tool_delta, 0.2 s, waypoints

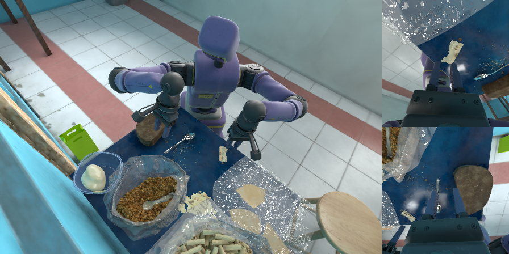R -53 530 360, -19 96 -21, -74 0 67, 30. L 195 578 345, -10 99 -5, -99 -10 -11, 21. Camera 632, 7 81 58, 100 -8 0

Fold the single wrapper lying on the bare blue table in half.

R500500500 L492499508504499484496
